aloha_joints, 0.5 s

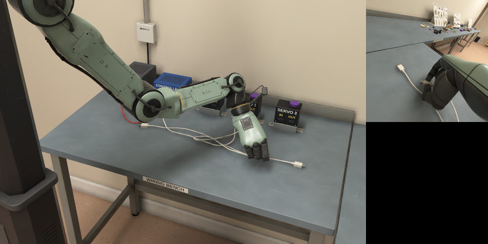R joints 22 29 58 -41 -92 127, 567 -367 22, 20 -27 -94, -80 -61 0, 0, tips 21 42 128, 25 66 131, 8 54 76, -13 52 67. Torso joints 756. Base. Camera -501 -726 861, 71 45 -54, 53 -85 0
[0.388, 0.507, 1.021, -0.719, -1.610, 2.220, 0.00, 0.021, 0.042, 0.128, 0.025, 0.066, 0.131, 0.008, 0.054, 0.076, -0.013, 0.052, 0.067, 0.756, 0.000, 0.000, 0.000]

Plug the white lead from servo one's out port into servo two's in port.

[0.386, 0.481, 1.063, -0.713, -1.390, 1.952, 0.00, 0.027, 0.068, 0.111, 0.031, 0.042, 0.112, 0.008, 0.053, 0.077, -0.013, 0.051, 0.068, 0.756, 0.000, 0.000, 0.000]
